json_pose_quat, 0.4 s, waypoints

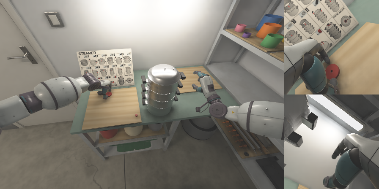R 717 -437 199, 91 0 -42, 42 0 91, 41, tips 21 16 153, 22 100 154, 9 54 92. L 845 169 14, 0 0 -100, -96 26 0, 33, tips 24 -21 137, 24 -95 139, 8 -55 93. Base. Head -8 47. Camera 185 -11 683, 67 -9 -73, -14 -99 0
{"right": {"position": [0.717, -0.437, 0.199], "rotation": [0.378, 0.597, 0.596, 0.381], "gripper": 0.041, "thumb": [0.021, 0.016, 0.153], "index": [0.022, 0.100, 0.154], "middle": [0.009, 0.054, 0.092]}, "left": {"position": [0.845, 0.169, 0.014], "rotation": [0.002, 0.607, -0.795, -0.001], "gripper": 0.033, "thumb": [0.024, -0.021, 0.137], "index": [0.024, -0.095, 0.139], "middle": [0.008, -0.055, 0.093]}, "base": [0.000, 0.000, 0.000], "head": [-0.139, 0.821]}

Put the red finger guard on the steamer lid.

{"right": {"thumb": [0.022, 0.015, 0.153]}, "left": {"position": [0.844, 0.169, 0.006], "rotation": [0.001, 0.607, -0.795, 0.000], "gripper": 0.024, "thumb": [0.024, -0.026, 0.134], "index": [0.025, -0.087, 0.135]}}
